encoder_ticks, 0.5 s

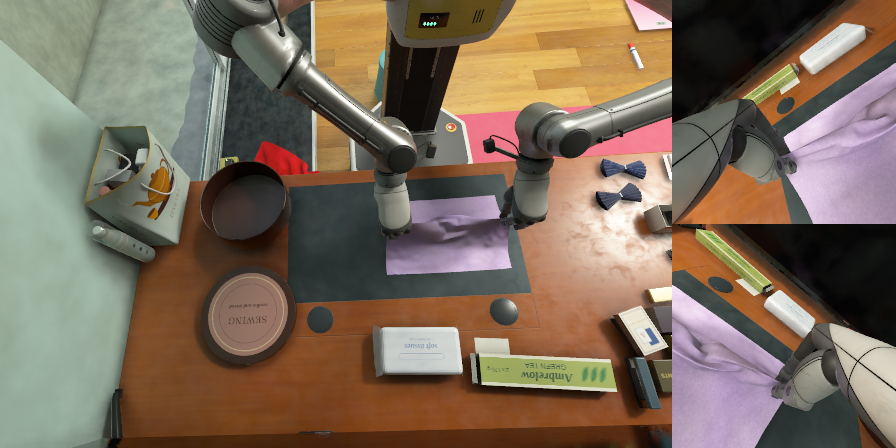R joints 107 56 -116 111 -122 47 -86, 602 -169 78, 0 0 -100, 100 3 0, 0, tips 16 38 134, 19 52 135, 7 48 67, -12 47 60. L joints 86 50 -84 110 -126 73 -91, 594 82 78, 0 0 -100, -100 -3 0, 0, tips 16 -38 135, 19 -53 135, 7 -48 68, -11 -47 60. Torso joints 609. Camera 882 -266 856, -36 -5 -93, 3 100 -7
3267,2686,725,3315,655,2584,1064,0,16,38,134,19,52,135,7,48,67,-12,47,60,3029,2615,1088,3302,611,2881,1011,0,16,-38,135,19,-53,135,7,-48,68,-11,-47,60,609

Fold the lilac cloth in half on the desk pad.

3358,2719,710,3266,822,2560,910,0,22,82,111,28,12,107,7,48,68,-11,46,61,3093,2643,1126,3254,714,2890,920,0,22,-84,110,27,-12,108,7,-48,68,-11,-46,61,607
